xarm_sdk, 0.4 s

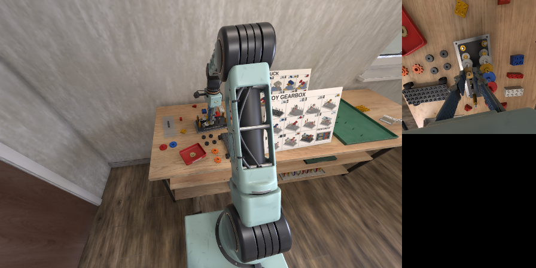R 581 -16 74, 0 0 -100, 98 18 0, 22. Base. Head -8 48. Camera -2 124 605, 66 -9 -74, -14 -99 0
arm.set_servo_cartesian([580.5, -15.9, 74.2, 179.9, 0.0, 100.5])
arm.set_gripper_position(133)
base.move(0.0, 0.0, 0.0)
head.move(-7.9, 47.9)

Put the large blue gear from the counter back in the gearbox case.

arm.set_servo_cartesian([580.5, -15.9, 82.5, 179.9, 0.0, 100.5])
arm.set_gripper_position(134)
head.move(-7.8, 47.8)
